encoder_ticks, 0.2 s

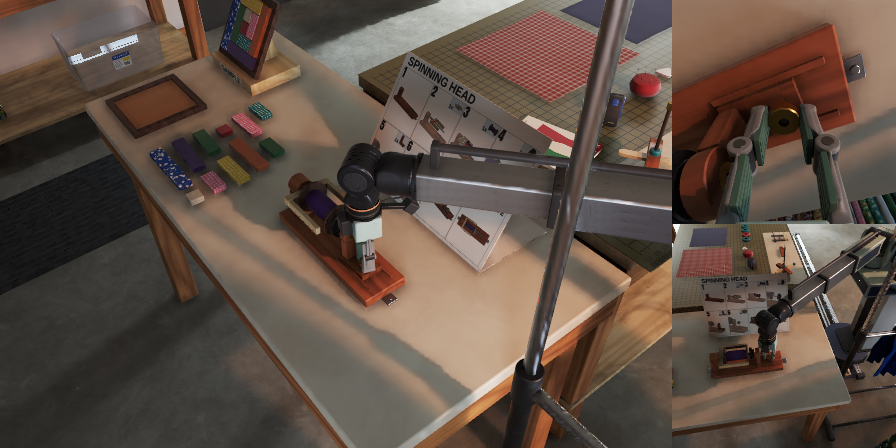R joints -37 89 202 199 0 -89 147, 735 520 58, 0 1 -100, -94 34 0, 26. Torso joints 655. Camera 8 1016 1011, 62 -37 -70, -57 -82 -7
1626,3057,202,199,2052,1040,3719,26,655

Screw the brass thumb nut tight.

1626,3057,201,198,2048,1041,3748,37,655
